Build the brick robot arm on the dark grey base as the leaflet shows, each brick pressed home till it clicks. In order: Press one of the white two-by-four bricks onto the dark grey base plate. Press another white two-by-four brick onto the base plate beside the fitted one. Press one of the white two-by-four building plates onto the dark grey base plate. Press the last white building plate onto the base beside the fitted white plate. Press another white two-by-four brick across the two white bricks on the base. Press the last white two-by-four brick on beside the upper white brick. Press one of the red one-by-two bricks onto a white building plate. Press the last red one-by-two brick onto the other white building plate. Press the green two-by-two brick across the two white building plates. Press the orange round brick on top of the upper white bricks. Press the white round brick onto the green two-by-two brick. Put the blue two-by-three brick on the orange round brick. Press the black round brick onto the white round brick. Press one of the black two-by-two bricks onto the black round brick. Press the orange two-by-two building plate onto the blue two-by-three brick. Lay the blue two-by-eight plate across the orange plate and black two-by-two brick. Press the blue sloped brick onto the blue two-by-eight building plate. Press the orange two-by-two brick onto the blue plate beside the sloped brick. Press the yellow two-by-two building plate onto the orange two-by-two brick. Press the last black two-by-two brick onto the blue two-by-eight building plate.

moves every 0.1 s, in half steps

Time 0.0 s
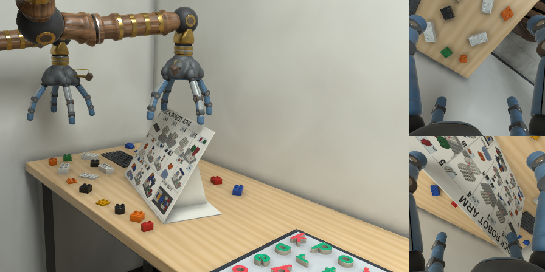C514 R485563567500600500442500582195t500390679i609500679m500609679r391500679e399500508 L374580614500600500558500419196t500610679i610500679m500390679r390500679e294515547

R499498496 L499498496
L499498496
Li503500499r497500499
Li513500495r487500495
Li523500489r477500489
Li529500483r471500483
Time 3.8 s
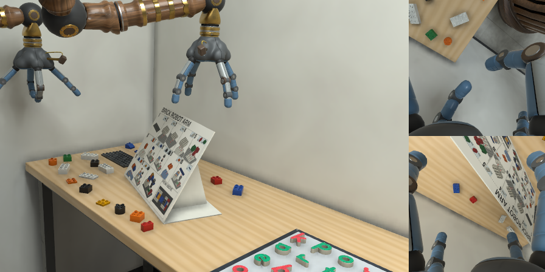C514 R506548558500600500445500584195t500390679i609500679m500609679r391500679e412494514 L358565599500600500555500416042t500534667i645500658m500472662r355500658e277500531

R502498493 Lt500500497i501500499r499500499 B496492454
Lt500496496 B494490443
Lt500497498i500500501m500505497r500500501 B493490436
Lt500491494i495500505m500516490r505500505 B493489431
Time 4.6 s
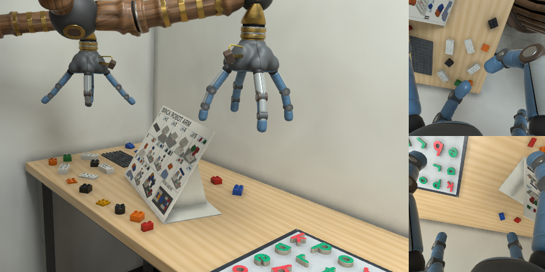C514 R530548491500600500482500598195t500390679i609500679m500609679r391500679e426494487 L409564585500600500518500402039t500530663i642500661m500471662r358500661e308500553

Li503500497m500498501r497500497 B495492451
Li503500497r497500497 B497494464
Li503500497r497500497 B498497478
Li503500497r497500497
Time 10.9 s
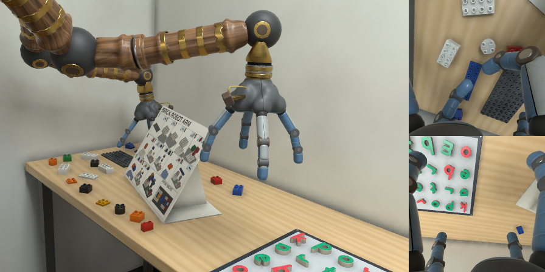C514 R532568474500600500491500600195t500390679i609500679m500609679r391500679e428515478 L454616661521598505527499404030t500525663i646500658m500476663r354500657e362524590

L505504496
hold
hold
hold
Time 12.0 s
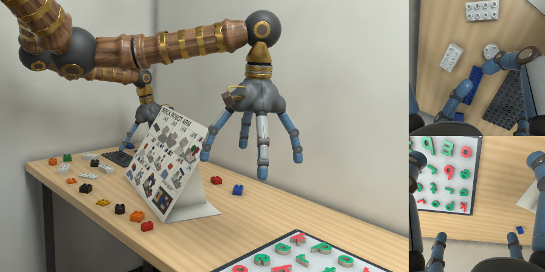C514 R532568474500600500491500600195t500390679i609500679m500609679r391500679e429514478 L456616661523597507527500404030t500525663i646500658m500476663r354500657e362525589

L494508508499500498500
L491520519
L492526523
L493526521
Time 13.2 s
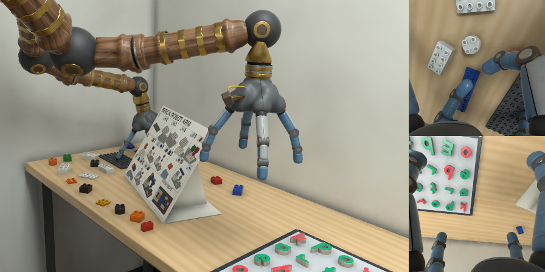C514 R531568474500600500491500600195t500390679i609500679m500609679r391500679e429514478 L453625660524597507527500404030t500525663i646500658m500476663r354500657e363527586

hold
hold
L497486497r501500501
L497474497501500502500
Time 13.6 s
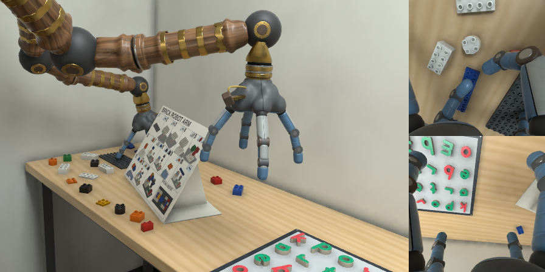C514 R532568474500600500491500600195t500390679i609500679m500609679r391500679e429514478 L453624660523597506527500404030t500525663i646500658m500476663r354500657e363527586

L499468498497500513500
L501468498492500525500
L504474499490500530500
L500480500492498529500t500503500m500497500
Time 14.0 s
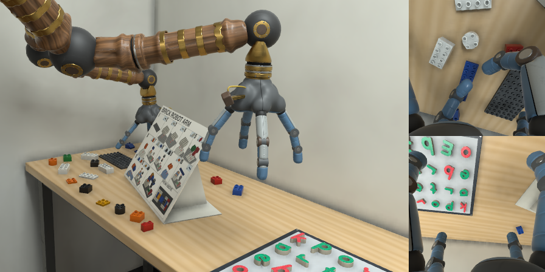C514 R531568474500600500491500600195t500390679i609500679m500609679r391500679e429514478 L452619660508600502527500404030t500525663i646500658m500476663r354500658e368521594

L476478496495484518500t500505500m500495500
L448476492497468505500
L413480478500452500500m500497500
L394488463500440500500
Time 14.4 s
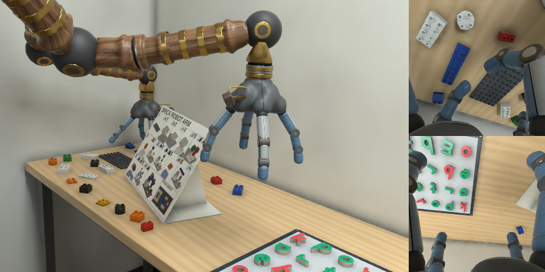C514 R532568474500600500491500600195t500390679i609500679m500609679r391500679e428515478 L441614658500600500549500413039t500530663i646500658m500471663r355500658e362522592

L396496448500434500500e423532430
L410502436498434501500e418510444
L423508426498438501500e430512441
L435510416498442501500e448530419
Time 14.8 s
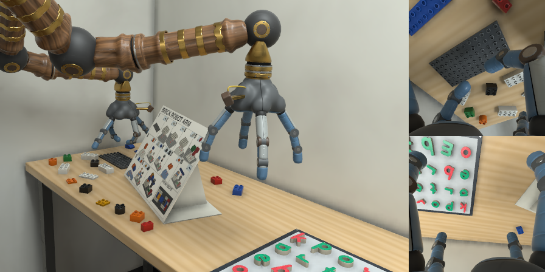C514 R531568474500600500491500600195t500390679i609500679m500609679r391500679e429514478 L421614646501600501585500447040t500530663i646500658m500470663r355500658e343527576

L450510410496444501500e468542407
L462510409496446501500e483544407
L473512410498448501500e491540409
L485514425499456502500
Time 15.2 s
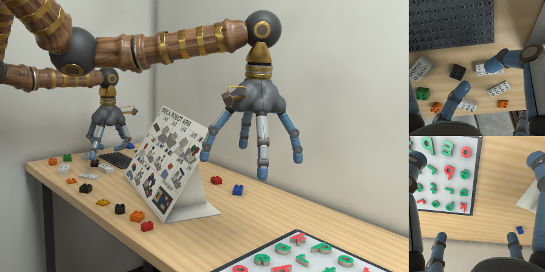C514 R532568474500600500491500600195t500390679i609500679m500609679r391500679e429514478 L412617626501600501599499487040t500530663i646500658m500470663r355500658e337536553

L495514443499466502500
L499510467496482501500
hold
L499500498498500501500
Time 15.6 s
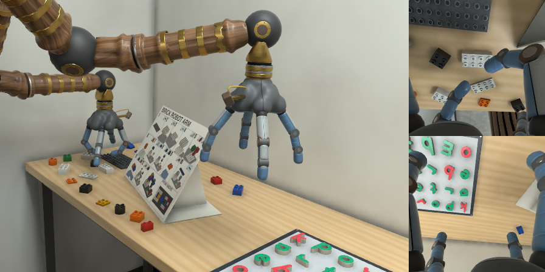C514 R532568474500600500491500600195t500390679i609500679m500609679r391500679e429514478 L412619619501600500600499503040t500530663i646500658m500470663r355500658e338540545

hold
L497500497
L499518496
L499540498e511504503
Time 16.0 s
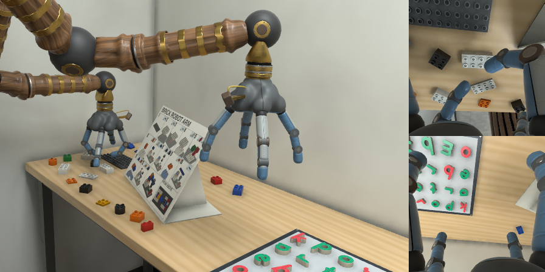C514 R532568474500600500491500600195t500390679i609500679m500609679r391500679e429514479 L412621619500600500600500503040t500530663i646500658m500470663r355500658e338540545

L499546498e511504503
L499540498e511506501
L499522496
L499506496
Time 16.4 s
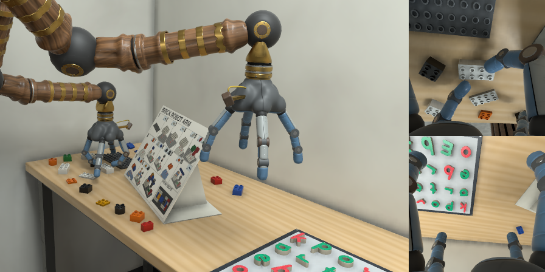C514 R532568474500600500491500600195t500390679i609500679m500609679r391500679e429514479 L412630619500600499600500503040t500530663i646500658m500470663r355500658e340541545

hold
Lt500497500m500502500
Lt500492500m500508500
Lt500488500m500512500
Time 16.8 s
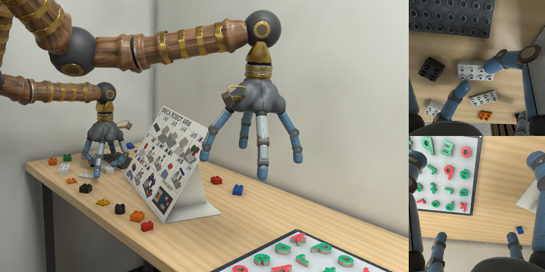C514 R532568474500600500491500600195t500390679i609500679m500609679r391500679e429514479 L412630618500600500600500503034t500526663i646500658m500473663r355500658e340541545

Lt500488500m500512500
Lt500499499i499500501m500502499
L498500499i497500503r503500502
Li496500504m500502496r504500504
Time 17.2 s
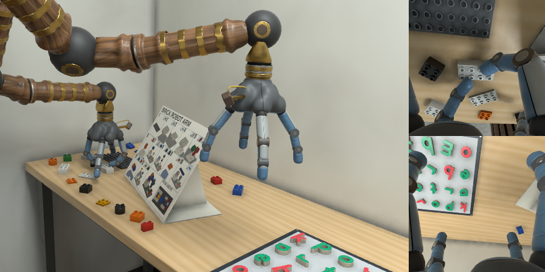C514 R532568474500600500491500600195t500390679i609500679m500609679r391500679e429514479 L412630619500600500600500503025t500522664i645500659m500477664r355500659e340541545

Li497500502r504500504
Li499500501r504500503
Li499500501m500502499r501500500
Li497500502r499500499
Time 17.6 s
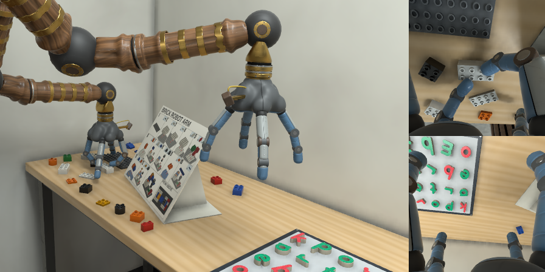C514 R532568474500600500491500600195t500390679i609500679m500609679r391500679e429514479 L412630619500600500600500503025t500522663i643500661m500477663r361500663e340541545

L498496499t500498499i499500500r501500501
L501482502i499500500m500503499r504500503
L506466507i496500503r506500504
L521462523500502500500m500503498r505500504
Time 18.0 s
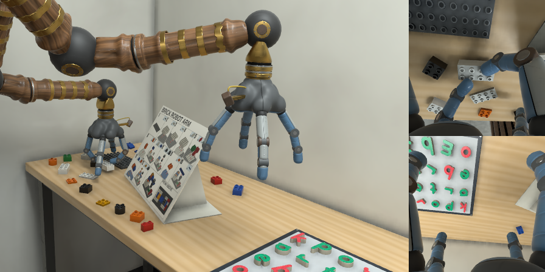C514 R532568474500600500491500600195t500390679i609500679m500609679r391500679e429514479 L413626620500600500600500503025t500522663i639500663m500477663r363500665e340541545

L535468544500504500500i495500504e535498551
L547486556501504502500i496500503r503500502e545496564
L550504561e552496567
L538514548502502499500
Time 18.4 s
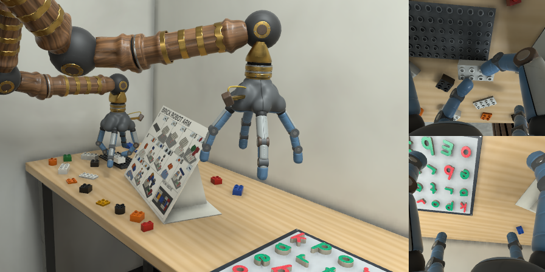C514 R532568474500600500491500600195t500390679i609500679m500609679r391500679e429514478 L422623631499600499600501500025t500522663i634500667m500477663r367500668e350541558

L523516529
L508508512
hold
hold
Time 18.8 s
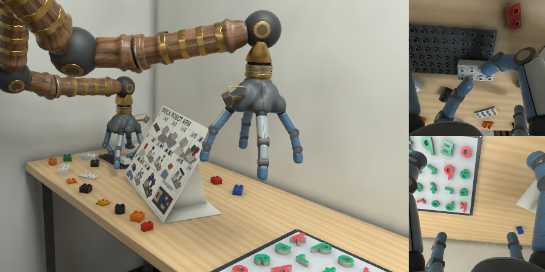C514 R532568474500600500491500600195t500390679i609500679m500609679r391500679e428515479 L426625636500600499600500500025t500522663i633500667m500477663r367500668e353540562

L498500499502502499500
hold
hold
L500498500
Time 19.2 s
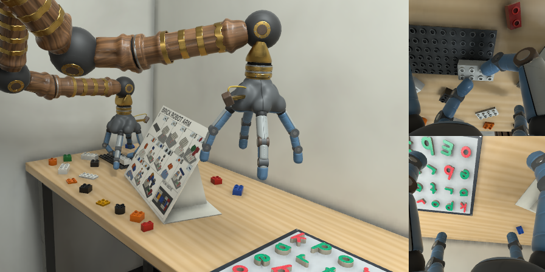C514 R532568474500600500491500600195t500390679i609500679m500609679r391500679e429514478 L426626636500600500600500499025t500522663i633500667m500477663r367500668e353540562

L501498502
L501500502
L500502500
L499504498
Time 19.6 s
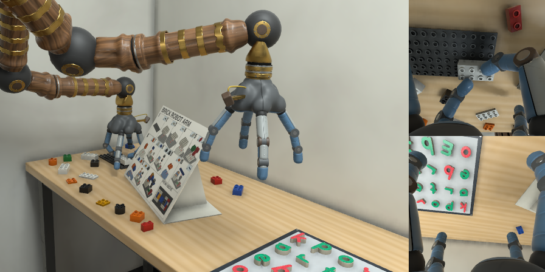C514 R532568474500600500491500600195t500390679i609500679m500609679r391500679e429514478 L426626637500600500600500499025t500522663i633500667m500477663r367500668e354540562

L499504498
L498502499
L495500497
L497500497
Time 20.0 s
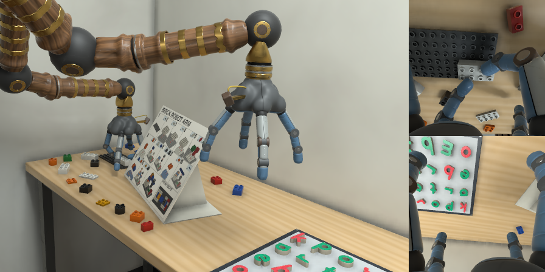C514 R532568474500600500491500600195t500390679i609500679m500609679r391500679e429514478 L426627637500600500600500499025t500522663i633500667m500477663r367500668e354540562

L499500496
L499506496
L499512498
L499518498
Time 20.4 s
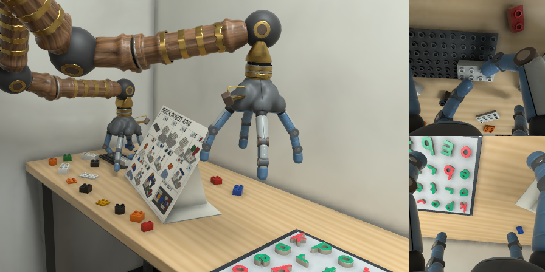C514 R532568474500600500491500600195t500390679i609500679m500609679r391500679e429514479 L426628637500600500600500499026t500522662i633500667m500477662r367500668e354540562

L499524498
L499522496
L499518496
hold
hold
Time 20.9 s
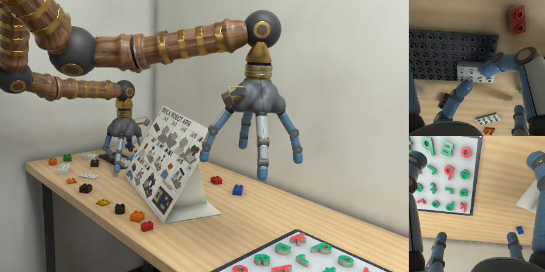C514 R531568474500600500491500600195t500390679i609500679m500609679r391500679e429514479 L426629637500600501600500499026t500521661i633500667m500476661r367500668e355541562

L499504496t500497500m500506499r499500500
L497492497t500498500i501500500m500505499
L499490496t500499499i501500500m500502499
L499488496t500500499i499500500m500499499r501500500
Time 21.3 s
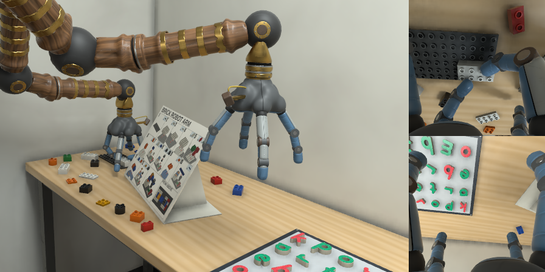C514 R532568474500600500491500600195t500390679i609500679m500609679r391500679e429515479 L426628637500600500600500499026t500522662i635500667m500476662r366500667e354541562

L499482496t500501499m500498499
L498476499500502500500t500499499i500500499m500501499
L503476503500516500500t500501500i506500496m500501500r495500496
L511480509500532500500t500502501i509500494m500500501r491500494e493474541
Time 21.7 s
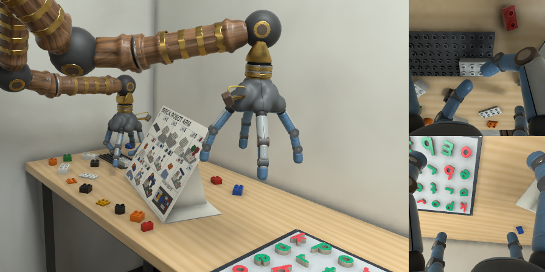C514 R532568474500600500491500600195t500390679i609500679m500609679r391500679e429514479 L427624637500600500600500490026t500522661i637500665m500476661r365500666e353539563

L520482519500550500500i509500493r491500493
L526484528500562500500t500502501i506500495r493500494
L532484533499566498500i504500496r496500496
L536484534499568498500t500501501r496500497
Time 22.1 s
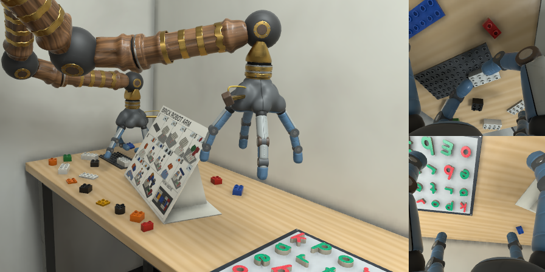C514 R532568474500600500491500600195t500390679i609500679m500609679r391500679e429514478 L434621644500600500584500445029t500524662i642500661m500476662r356500659e354531577

L536488534500568500500i505500496
L537490535499568498500i503500497
L537490535499568498500i504500496
L537490537501568498500i502500498
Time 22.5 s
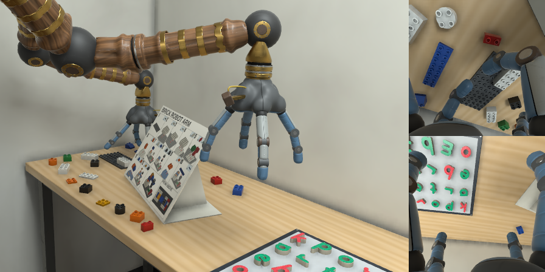C514 R532568474500600500491500600195t500390679i609500679m500609679r391500679e429514478 L443619652499600500544500410030t500525663i645500658m500476662r354500657e360522591

L537492537501568498500i501500499
L537492537502568499500
L537492535502568499500
L537492535499570498500
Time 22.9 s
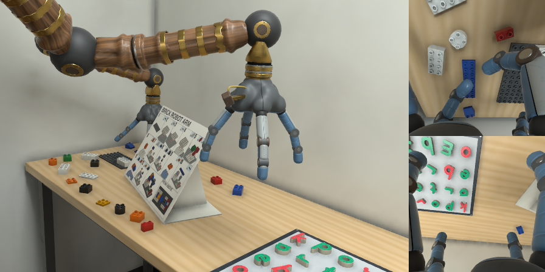C514 R532568474500600500491500600195t500390679i609500679m500609679r391500679e428514478 L451618661499600500491500400030t500525663i646500658m500476662r354500658e370513602

L537494535499570498500
L537494537502568499500e565480524
L537496535502568499500e568490514
L534498532502568499500e570488512
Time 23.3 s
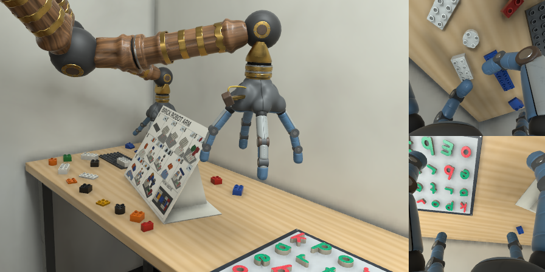C514 R532568474500600500491500600195t500390679i609500679m500609679r391500679e428515478 L460618670500600499441499419030t500525663i646500658m500476662r354500658e383508607

L533498530502566499500e568482512
L528500527502562499500
L519502517502550499500
L511502509502534499500
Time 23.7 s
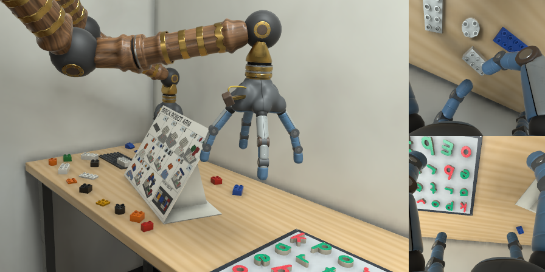C514 R532568474500600500491500600195t500390679i609500679m500609679r391500679e428515478 L466619675500600500413500451030t500525663i646500658m500476662r354500658e395505610

L503500503502516499500
hold
L497496497500500500500
hold
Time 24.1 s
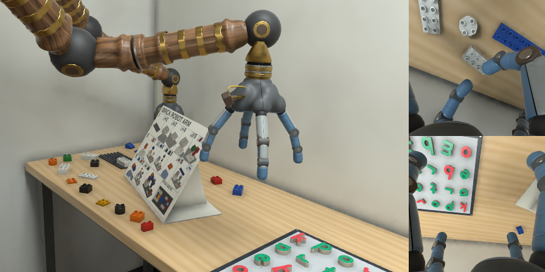C514 R531568474500600500491500600195t500390679i609500679m500609679r391500679e428515478 L466619676500600500411500455030t500525663i646500658m500476662r354500658e397504610

L499498496
L497502497
L496520499499496498500
L494540502499492498500
